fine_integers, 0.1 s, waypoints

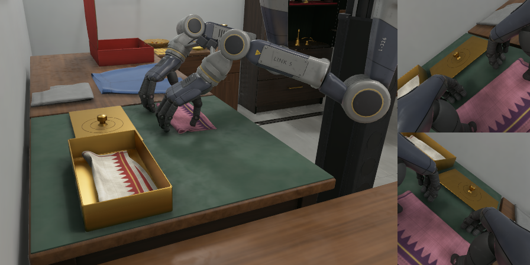R 429 -217 16, 1 15 -99, 100 9 3, 52, tips 16 15 124, 21 81 126, 5 82 125, -13 82 122, -28 84 109. L 442 -85 16, -2 -16 -99, -95 30 -3, 52, tips 15 -14 124, 21 -81 125, 4 -82 125, -13 -82 122, -28 -85 109. Base. Camera 804 659 359, -45 -80 -41, -88 48 1
42933,-21665,1606,-20469,-22513,-1871,5204,1571,1469,12445,2124,8131,12565,454,8214,12534,-1256,8197,12185,-2783,8434,10931,44187,-8510,1620,17809,-24464,1774,5226,1533,-1437,12409,2138,-8121,12543,408,-8206,12549,-1280,-8249,12154,-2789,-8466,10917,0,0,0

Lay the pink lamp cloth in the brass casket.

42264,-21549,1349,-20293,-22547,-1924,5731,1571,869,12445,2120,8142,12564,367,8140,12546,-1252,8123,12187,-2751,8293,10926,43538,-8490,1367,17797,-24466,1753,5821,1535,-904,12413,2134,-8051,12544,412,-8154,12553,-1274,-8109,12157,-2776,-8425,10917,7,66,-9
